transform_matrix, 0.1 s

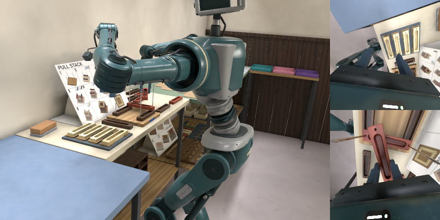R 439 -138 116, 1 -1 -100, 84 55 0, 30. L 290 330 225, 0 0 -100, 93 -37 0, 66. Base. Camera -401 1114 493, 47 -83 -30, -86 -51 6
right matrix: -0.546 0.838 0.006 0.439 0.838 0.546 -0.006 -0.138 -0.008 0.001 -1.000 0.116; gripper: 0.030
left matrix: 0.368 0.930 0.000 0.290 0.930 -0.368 0.000 0.330 0.000 0.000 -1.000 0.225; gripper: 0.066
base: 0.000 0.000 0.000

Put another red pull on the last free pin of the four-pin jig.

right matrix: -0.683 0.731 0.001 0.430 0.731 0.683 0.002 -0.108 0.000 0.002 -1.000 0.132; gripper: 0.020
left matrix: 0.368 0.930 0.000 0.290 0.930 -0.368 -0.001 0.330 -0.001 0.000 -1.000 0.224
